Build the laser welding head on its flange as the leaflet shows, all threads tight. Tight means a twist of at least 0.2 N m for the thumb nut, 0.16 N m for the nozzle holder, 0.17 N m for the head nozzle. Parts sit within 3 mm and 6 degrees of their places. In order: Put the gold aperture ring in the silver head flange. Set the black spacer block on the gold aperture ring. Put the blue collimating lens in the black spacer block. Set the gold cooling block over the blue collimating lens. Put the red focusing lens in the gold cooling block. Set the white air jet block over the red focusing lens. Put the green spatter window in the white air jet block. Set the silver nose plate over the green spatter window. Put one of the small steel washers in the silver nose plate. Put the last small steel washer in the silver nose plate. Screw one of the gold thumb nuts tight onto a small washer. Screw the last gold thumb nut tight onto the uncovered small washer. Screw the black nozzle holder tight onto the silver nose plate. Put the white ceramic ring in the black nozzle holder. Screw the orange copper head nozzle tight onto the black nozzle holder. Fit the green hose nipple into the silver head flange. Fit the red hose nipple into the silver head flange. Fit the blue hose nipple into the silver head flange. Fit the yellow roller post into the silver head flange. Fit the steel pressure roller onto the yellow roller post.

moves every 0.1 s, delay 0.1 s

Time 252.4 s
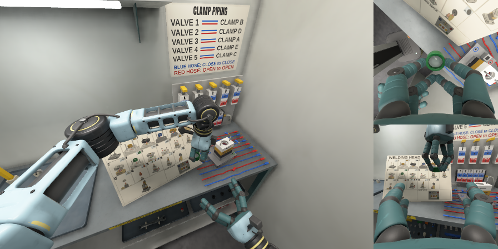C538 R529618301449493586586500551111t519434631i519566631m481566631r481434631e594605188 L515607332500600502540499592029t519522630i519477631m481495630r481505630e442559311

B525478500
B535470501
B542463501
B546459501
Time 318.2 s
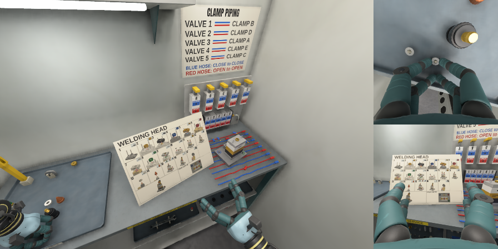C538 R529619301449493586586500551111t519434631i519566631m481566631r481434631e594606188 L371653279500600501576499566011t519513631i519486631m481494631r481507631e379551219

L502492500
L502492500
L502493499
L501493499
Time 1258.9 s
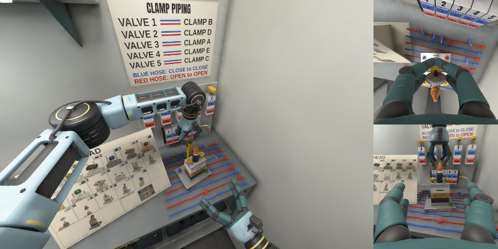C538 R529618301449493586586500551111t519434631i519566631m481566631r481434631e593605187 L501603354492599513583499555000t519505631i519494631m481473631r481528631e439550309

L499503499
hold
L499502499
L499502499
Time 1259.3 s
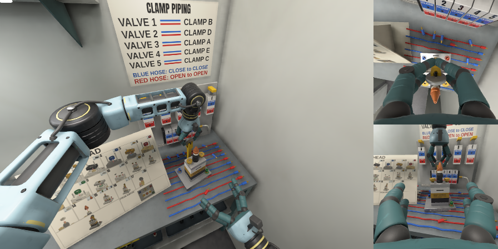C538 R529618301449493586586500551111t519434631i519566631m481566631r481434631e593605187 L501604354492599513583499555000t519505631i519494631m481473631r481528631e439550309

L499502499
L499502499
L499502499
L500502499
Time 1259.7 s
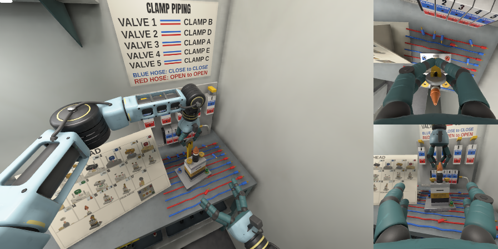C538 R529618301449493586586500551111t519434631i519566631m481566631r481434631e593605187 L501605354492599513583499555000t519505631i519494631m481473631r481528631e439550309

hold
L500501499
hold
L500501499
hold
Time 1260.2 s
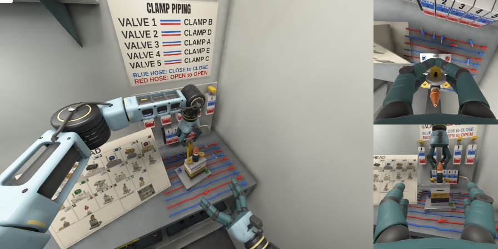C538 R529618301449493586586500551111t519434631i519566631m481566631r481434631e593605188 L501605354492599513583499555000t519505631i519494631m481473631r481527631e439551310

L499502499
L499500499
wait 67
L500499499
hold
L500498499
L500497499
hold
L500497499
hold
hold
hold
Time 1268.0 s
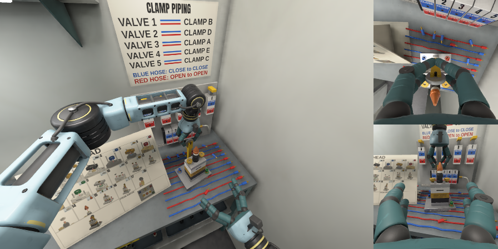C538 R529618301449493586586500551111t519434631i519566631m481566631r481434631e593605187 L501605354492599514583499555000t519505631i519494631m481473631r481527631e439550309

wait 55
L499499498
L499500498t500498498i500507496m500510498r500491498
Lt500514501i500490500m500501499r500500499
Lt500528501i500473501m500493500r500508500
Li500470501m500490500r500510500
Lt500520499m500490500r500509500
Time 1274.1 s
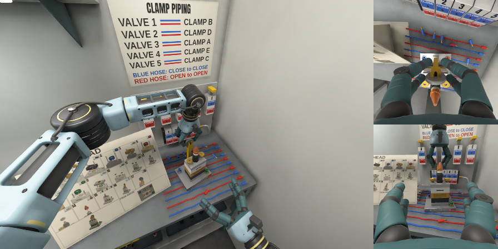C538 R529618301449493586586500551111t519434631i519566631m481566631r481434631e593605187 L501605354492599513583499555037t519528632i519474632m481468631r481533631e439551310

L500496499m500495500r500505500
L499491499
L499484499t500502500i500498499
L499477498t500502500i500498499m500499500r500501500
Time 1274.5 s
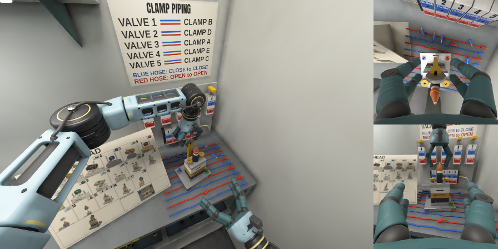C538 R529618301449493586586500551111t519434631i519566631m481566631r481434631e593605187 L501603354492599513583499555057t519537631i519463631m481463631r481537631e439550309

L499470498i500499500
L499465497t500502500i500498500m500498500r500502500
L496467491500501500500
L493471483499502500500t500503500i500497500m500497500r500503500
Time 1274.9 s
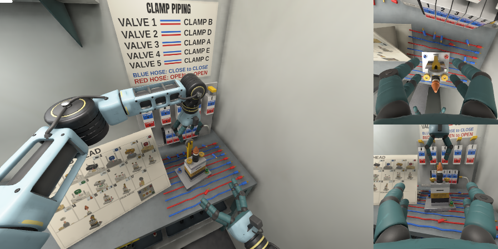C538 R529618301449493586586500551111t519434631i519566631m481566631r481434631e593605187 L501593353492599514583499555061t519539631i519462631m481462631r481538631e439546309

L488479474498502499500t500502500
L485485467498502499500t500503500i500496500m500496500r500503500
L483488462497503499500
L483489460497503499500t500503500i500497500m500497500r500503500
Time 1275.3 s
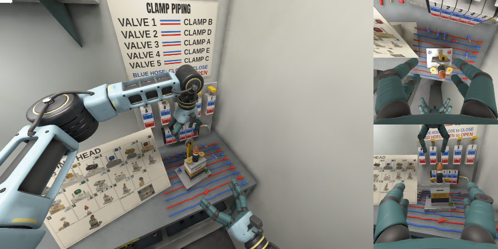C538 R529618301449493586586500551111t519434631i519566631m481566631r481434631e593605188 L498587345494599513585499553067t519542631i519458631m481458631r481541631e432543308

L484491459497503499500
L486493458497503499500t500503500i500497500m500497500r500503500
L488496458497503499500
L488498458497503499500t500502500i500497500m500497500r500503500
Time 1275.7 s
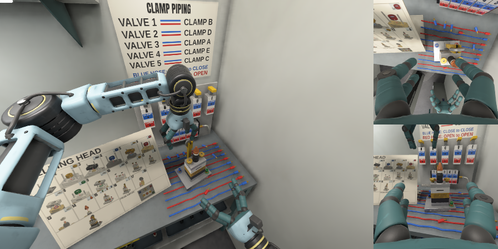C538 R529618301449493586586500551111t519434631i519566631m481566631r481434631e593605188 L493585330496599510587498550073t519545631i519456631m481456631r481544631e423543306

L488499457497502499500
L488500457497502499500t500502500i500497500m500497500r500503500
L488499457497503500500
L488499460497503500500t500502500i500498500m500498500r500503500
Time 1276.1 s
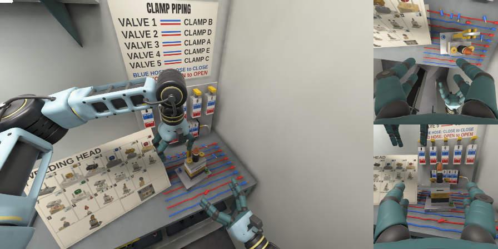C538 R529618301449493586586500551111t519434631i519566631m481566631r481434631e593605188 L489585318497600508588498547078t519547631i519453631m481453631r481547631e417543304

L490498464497502500500t500502500r500502500
L492499469497502500500i500499500m500499500
L494499475i500499500m500499500
L495500481e494497496
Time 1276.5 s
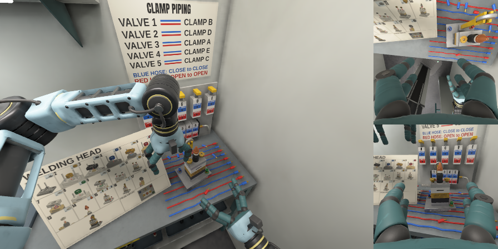C538 R529618301449493586586500551111t519434631i519566631m481566631r481434631e593605188 L487584308498600506589499545080t519548631i519452631m481452631r481548631e414543302

L496500488499501500500
hold
hold
hold
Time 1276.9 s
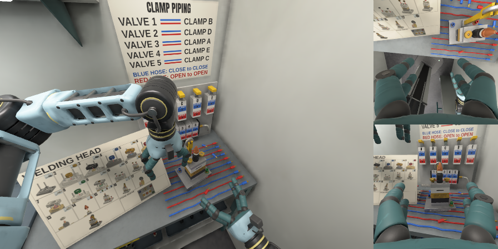C538 R529617301449493586586500551111t519434631i519566631m481566631r481434631e593605188 L486584306498600506589499545080t519548631i519452631m481452631r481548631e413542301

hold
hold
hold
hold
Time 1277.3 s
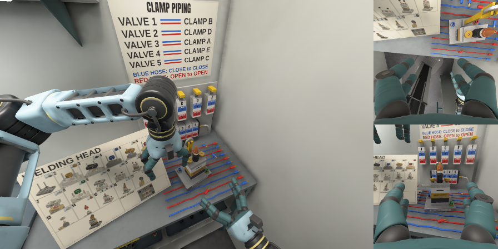C538 R529617301449493586586500551111t519434631i519566631m481566631r481434631e593605188 L486584306498600506589500545080t519548631i519452631m481452631r481548631e412542301

hold
hold
hold
hold
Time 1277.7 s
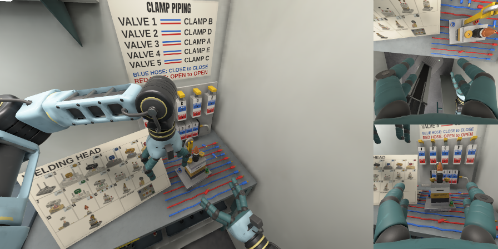C538 R529617301449493586586500551111t519434631i519566631m481566631r481434631e593605188 L486584306498600506589500545080t519548631i519452631m481452631r481548631e413542301

done
